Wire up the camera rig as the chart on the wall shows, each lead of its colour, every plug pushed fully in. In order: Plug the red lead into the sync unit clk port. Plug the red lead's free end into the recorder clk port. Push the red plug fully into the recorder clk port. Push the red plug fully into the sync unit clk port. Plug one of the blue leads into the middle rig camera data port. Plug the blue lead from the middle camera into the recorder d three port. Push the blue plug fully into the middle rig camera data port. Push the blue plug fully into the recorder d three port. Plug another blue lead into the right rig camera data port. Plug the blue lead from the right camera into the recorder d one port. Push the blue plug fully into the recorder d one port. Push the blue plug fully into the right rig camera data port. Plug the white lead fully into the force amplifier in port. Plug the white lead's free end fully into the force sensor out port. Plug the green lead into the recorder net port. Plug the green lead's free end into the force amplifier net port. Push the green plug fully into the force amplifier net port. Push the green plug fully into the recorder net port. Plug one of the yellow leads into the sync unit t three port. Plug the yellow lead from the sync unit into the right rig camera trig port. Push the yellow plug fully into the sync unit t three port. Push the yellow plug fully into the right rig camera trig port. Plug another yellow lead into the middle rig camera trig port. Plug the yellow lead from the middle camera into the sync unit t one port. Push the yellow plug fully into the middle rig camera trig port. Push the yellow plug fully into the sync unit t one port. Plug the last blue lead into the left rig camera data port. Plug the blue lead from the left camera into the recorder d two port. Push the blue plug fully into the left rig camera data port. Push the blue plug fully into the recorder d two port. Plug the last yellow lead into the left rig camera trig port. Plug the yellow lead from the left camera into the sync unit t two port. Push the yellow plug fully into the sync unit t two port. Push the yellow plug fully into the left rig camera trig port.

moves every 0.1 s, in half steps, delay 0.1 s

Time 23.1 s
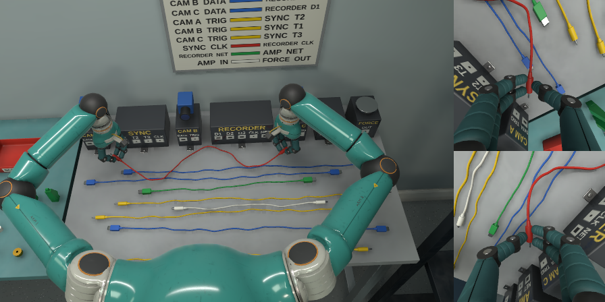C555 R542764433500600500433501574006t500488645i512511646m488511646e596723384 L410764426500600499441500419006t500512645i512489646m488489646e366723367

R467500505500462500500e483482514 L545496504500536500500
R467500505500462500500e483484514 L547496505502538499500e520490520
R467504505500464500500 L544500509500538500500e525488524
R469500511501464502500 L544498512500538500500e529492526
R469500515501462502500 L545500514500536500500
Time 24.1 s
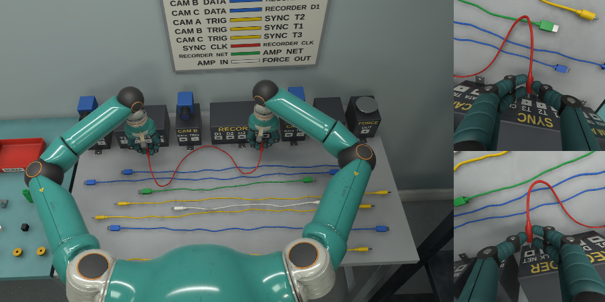C555 R524765438500600500401500512006t500488645i512511646m488511646e583722393 L434764432500600500403500478006t500512645i512489646m488489646e381722380

R473526528500470500500 L531532525500528500500
R485538529500482500500 L517542530500518500500
R496542527 L505542530
R501534523 L500532526
R502520521 L500518522
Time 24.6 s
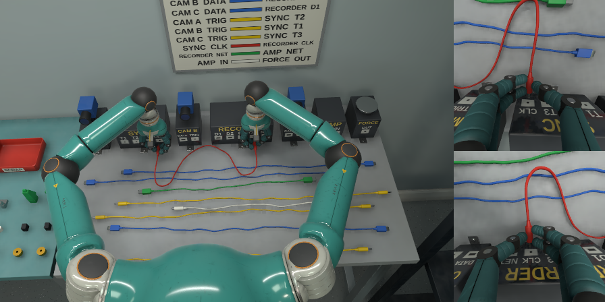C555 R520773445500600499400500495006t500488645i512511646m488511646e575725396 L440773439500600499400500495006t500512645i512489646m488489646e389726385

R502508513 L499508513
R501502504 L501502504
Rt500509497i500492497
hold
hold
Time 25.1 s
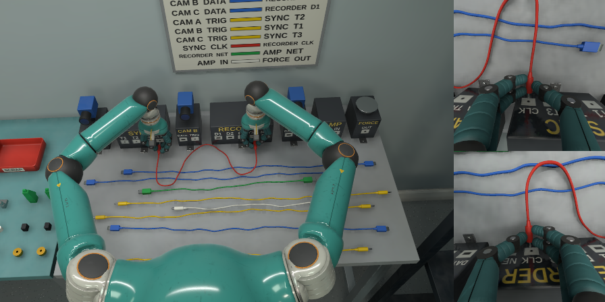C555 R520775447500600500400500495006t500488645i512511646m488511646e574727396 L440775442500600500400500495006t500512645i512489646m488489646e391727386

R497498502501498502500 L501498502
R494498506 L502496506497500499500
R496498508 L502496506
R498498508 L501498504
L498500504
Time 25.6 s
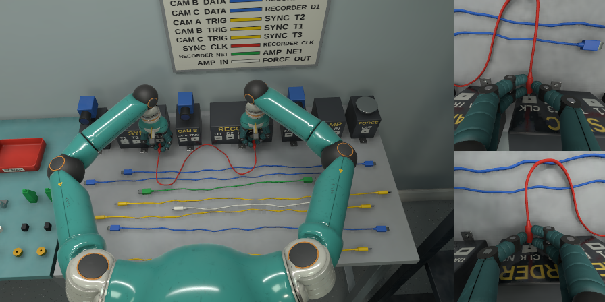C555 R519775448500600500400500494006t500488645i512511646m488511646e573726397 L440774443500600499400500495006t500512645i512489646m488489646e392727387

R501500504 L499502506
R501500504 L499502506
R501500504 L501500504
R499498506 L499500506
L499500506
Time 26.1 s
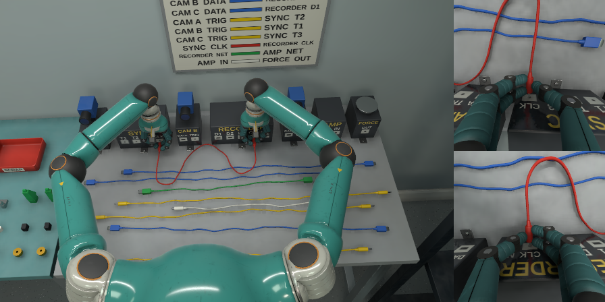C555 R519774449500600500400500494006t500488645i512511646m488511646e572726397 L440774444500600499400500495006t500512645i512489646m488489646e393727387

R499500506 L500500507
R499500506 L500500507
hold
hold
hold
hold
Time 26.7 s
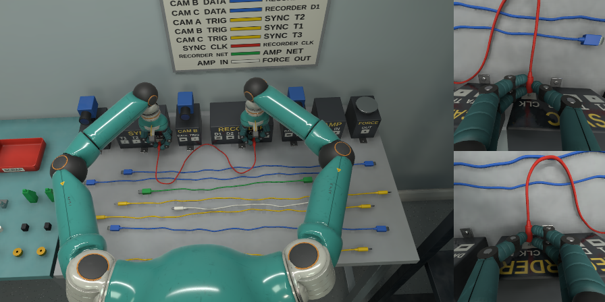C555 R519774450500600500400500494006t500488646i512511646m488510646e571726397 L439774445500600498400500495006t500512645i512489646m488489646e394726387

hold
R499500506t500515492i500488495m500489495 L502500506t500485492i500512495m500512495
R498500508t500514493i500489495 L501500509t500486493i500511495m500511495
R499500506t500505498i500496499m500497499 L501500504t500495498i500504499m500503499
R499500503t500499500i500501500m500501500 L502500499t500501500i500499500m500499500
R500502500504500499500t500497500i500503500m500503500 L501500497506502501500t500503500i500498500m500497500
R499504496510496501500t500497500i500504500m500504500 L499502496510504501500t500503500i500496500m500496500
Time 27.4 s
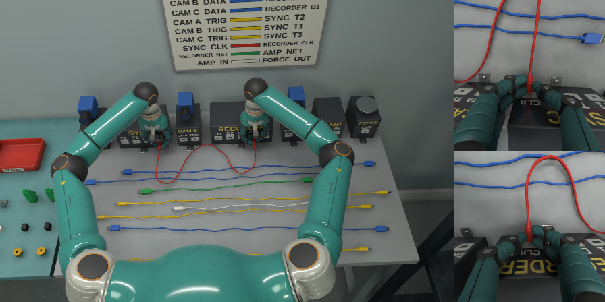C555 R519774450500600500400500494007t500487645i512511646m488511646e571726397 L440774445500600499400500494007t500513645i512489647m488489646e394726388

R501504490516494502500t500496500i500505500m500505500 L500502493516508499500t500504500i500496500m500495500
R501504487517494501500t500496500m500505500 L499504491519508500500i500496500
R501504490513494501500 L500504493516506499500
R501504494507496500500 L499502496509504499500t500501500
Lt500501500i500499500m500499500
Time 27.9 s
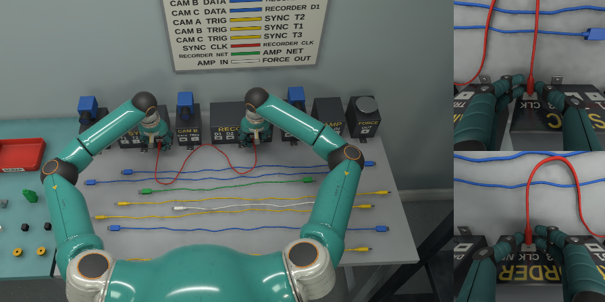C555 R519775448499599513401500489018t500482645i512517646m488517646e578727395 L440775444500599513400500500016t500517645i512484646m488484646e388728384

hold
Rt500504500i500496500m500497500 Lt500496500i500504500m500504500
Rt500505500 Li500505500
Rt500505500i500495500m500496500 Lt500496500i500505500m500504500
Rt500505500i500495500m500496500 Lt500495500i500505500m500504500
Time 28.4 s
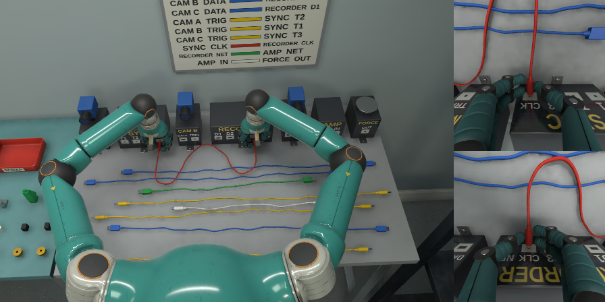C555 R519775448499599514401500488012t500485645i512514646m488515646e578727394 L440775444500599514400500501011t500515645i512486647m488486646e387728384

Rt500501500i500495500m500496501 Lt500495500i500505500m500504500
Ri500501500m500496501 Lt500501500i500505500m500504500
Rt500500499i500501499m500496500 Li500500499m500505500
Lt500494498i500504498m500503499
Rt500509496i500492497m500494497 Lt500484494i500509496m500507497
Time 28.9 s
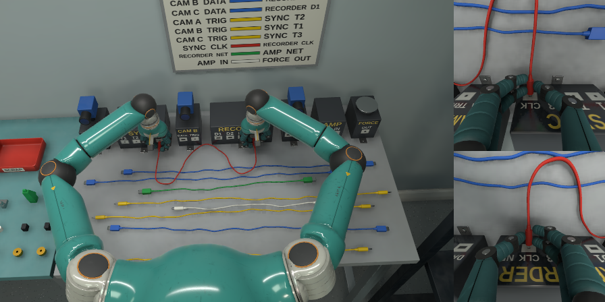C555 R519775448499599514401500488010t500485646i512513647m488511647e578727394 L440775444501599514400500501008t500515646i512490647m488491647e387728384

R499500503t500517493i500486496m500488495 L499500503t500478490i500514494m500511494
R500498507t500522489i500482493m500484492 L500498507t500484493i500512495m500510495
R500496512t500521490 L499498510t500485493i500513495m500511495e505490504
R500498514501500502500 L499500513t500489495i500510497m500508497
R499498513 L498500516503500501500t500493497i500506498m500504498
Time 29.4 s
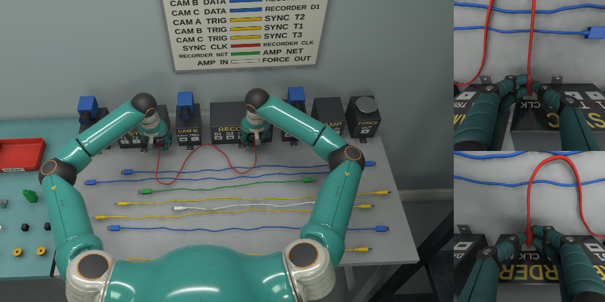C555 R519775449499599513401500488005t500488645i512511646m488509646e578727395 L440774444500599513400500501002t500510645i512490646m488491646e387727384

R500498514 L498500516t500495498i500505498m500502499
R501498516 L498500518
R502498518 L499502517m500501500
R502498521 L500506514
R500500519 L500506514
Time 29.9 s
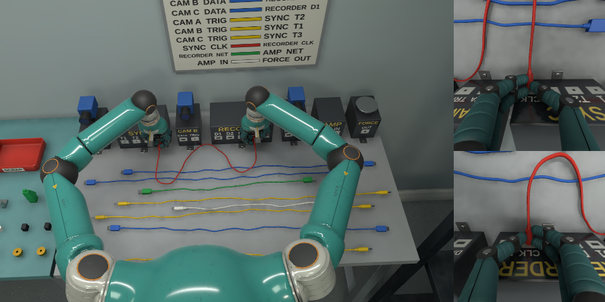C555 R519775450498599513401500488005t500488645i512511646m488509646e577727395 L439774446500599514400500501000t500509644i512490646m488493645e389726385

L498506516
hold
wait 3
R501500509 L498506508
R501498502 L498506501t500498500i500503499
R501498502t500519491i500482492e508492497 L497506499t500499500i500501500
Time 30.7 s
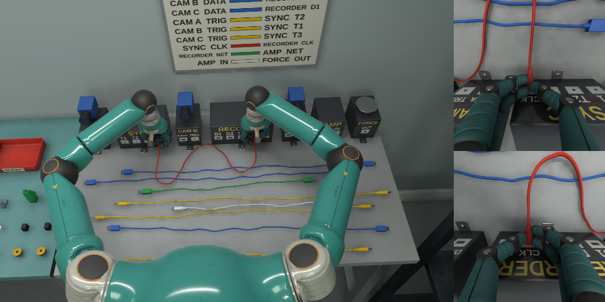C555 R519775450498599513401500488005t500488645i512511646m488509646e576727395 L439774446500599514400500501000t500509644i512490646m488493645e389726385

L498506501t500501500i500499500m500499500
Lt500502500i500498500m500498500
Lt500504500i500497500m500496500
Lt500505500i500495500m500495500
Lt500508501i500493500m500491501
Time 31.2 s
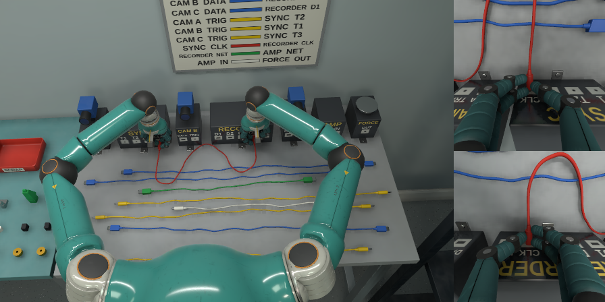C555 R519775450498599514401500488005t500488645i512511646m488509646e577726395 L439774446500599514400500501004t500511644i512488646m488492645e388726384

Lt500509501i500495500m500490502
Lt500505501m500490502
Lm500492502
L500500500m500494501
L501500497t500499500m500496501
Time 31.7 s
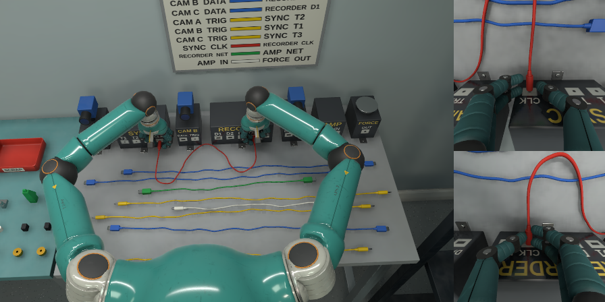C555 R519775450498599514401500488005t500488645i512510646m488509646e577726395 L439774446500599514400500501021t500519645i512482646m488480647e388727384

L499502496m500498501
L500504493m500502500
L499506491m500504499
L500504493m500504499
L501504497
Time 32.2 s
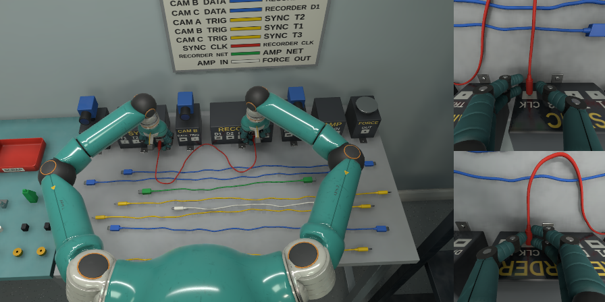C555 R519775450498599514401500488005t500488645i512510646m488509646e577726395 L439775444500599514400500501020t500518645i512482646m488480647e387727384

Lm500502500
Lt500496500i500504500m500504500
Lt500495500i500505500m500505500
Lt500495500m500505500
Ri500482491m500486494 Lt500495500i500505500m500505500
